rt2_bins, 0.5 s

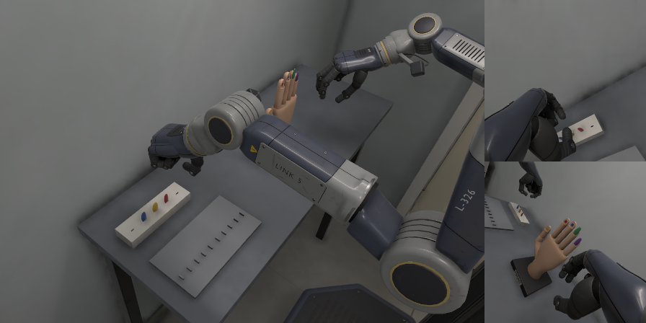R 386 -186 167, 24 14 -96, 78 56 28, 30, tips 15 24 124, 24 69 125, 6 69 125, -10 40 66, -21 39 59. L 513 221 141, 9 -5 -99, -99 -8 -9, 7, tips 18 -31 106, 18 -63 108, 7 -44 74, -10 -40 66, -22 -39 60. Base. Camera 153 576 650, 38 -61 -69, -80 -59 9

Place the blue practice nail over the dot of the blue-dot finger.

0 128 128 128 128 128 128 175 128 128 128 128 128 128 128 128 128 128 128 128 128 128 128 149 187 88 127 130 127 235 128 128 128 128 128 128 128 128 128 128 128 128 128 128 128 128 128 128
